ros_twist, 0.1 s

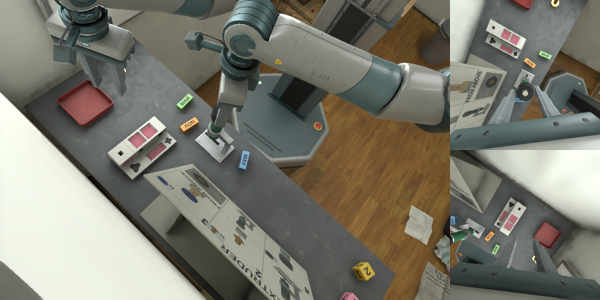R 729 -327 985, 0 0 -100, 34 -94 0, 44. L 600 -107 967, 0 0 -100, -86 -51 0, 53. Camera 919 11 1543, -39 -8 -92, -59 78 18

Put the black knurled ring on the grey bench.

right_twist: {linear: {x: 0.000, y: 0.000, z: 0.000}, angular: {x: 0.00, y: 0.00, z: 0.00}}
right_gripper: {position: 0.044}
left_twist: {linear: {x: 0.002, y: 0.004, z: -0.040}, angular: {x: 0.00, y: 0.00, z: 0.00}}
left_gripper: {position: 0.053}
